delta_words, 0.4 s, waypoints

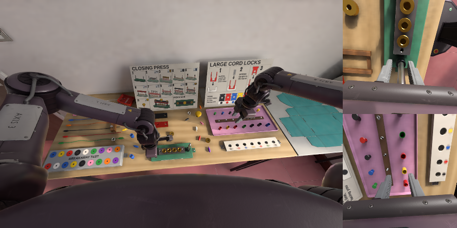R 371 582 359, 0 100 0, 8 0 -100, 37. L -93 641 187, 0 100 0, 8 0 -100, 33. Base. Head -2 56. Camera 690, 0 83 55, 100 0 0

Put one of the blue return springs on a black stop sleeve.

R right 0 tipaway 0 L left 3 up 19 away 2 tipaway 0 B500500500 E499500
